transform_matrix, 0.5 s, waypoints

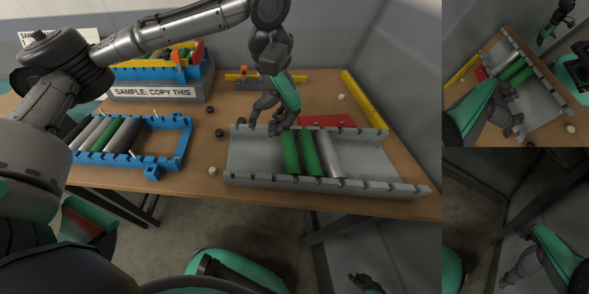R 225 -289 603, 0 0 -100, 100 0 0, 96, tips 15 -12 123, 21 106 124, 4 106 125, -13 107 122, -28 104 102. L 432 69 969, -10 36 -93, -25 89 38, 34, tips 14 -22 124, 21 -71 126, 4 -71 125, -12 -72 121, -28 -73 109. Base. Head 24 42. Camera 153 34 1239, 55 30 -78, 40 -91 -7
right matrix: 0.000 1.000 -0.001 0.225 1.000 0.000 0.000 -0.289 0.000 -0.001 -1.000 0.603; gripper: 0.096; thumb: 0.015 -0.012 0.123; index: 0.021 0.106 0.124; middle: 0.004 0.106 0.125; ring: -0.013 0.107 0.122; little: -0.028 0.104 0.102
left matrix: -0.964 -0.249 -0.097 0.432 -0.267 0.892 0.365 0.069 -0.004 0.377 -0.926 0.969; gripper: 0.034; thumb: 0.014 -0.022 0.124; index: 0.021 -0.071 0.126; middle: 0.004 -0.071 0.125; ring: -0.012 -0.072 0.121; little: -0.028 -0.073 0.109
base: 0.000 0.000 0.000
head: 0.419 0.732

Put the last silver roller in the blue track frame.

right matrix: 0.000 1.000 0.000 0.225 1.000 0.000 0.000 -0.289 0.000 0.000 -1.000 0.603
left matrix: -0.960 -0.268 -0.079 0.470 -0.279 0.921 0.271 -0.091 0.001 0.283 -0.959 0.960; thumb: 0.015 -0.023 0.124; index: 0.021 -0.072 0.126; ring: -0.013 -0.071 0.121
head: 0.417 0.731
